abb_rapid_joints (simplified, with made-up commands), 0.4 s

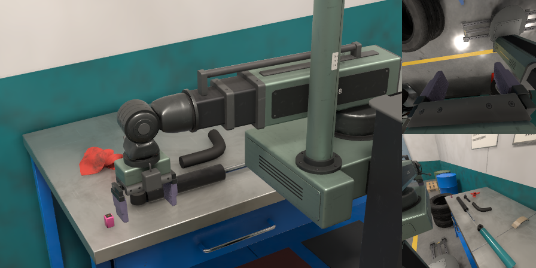R joints -84 41 41 1 -90 82, 96 479 1124, -1 -1 -100, 3 -100 1, 94. Torso joints 837. Base. Camera -862 844 1807, 79 -41 -46, -47 -88 -3
MoveAbsJ [-84.2,41.3,41.3,0.7,-90.5,82.5], v10, fine, tool0;
g_MoveTo 94.0;
Set_torso [836.9];
Set_base [0.0,0.0,0.0];

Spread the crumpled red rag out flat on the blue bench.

MoveAbsJ [-70.7,54.7,54.7,2.3,-92.5,63.4], v300, fine, tool0;
g_MoveTo 60.0;
Set_base [-0.1,0.2,0.0];
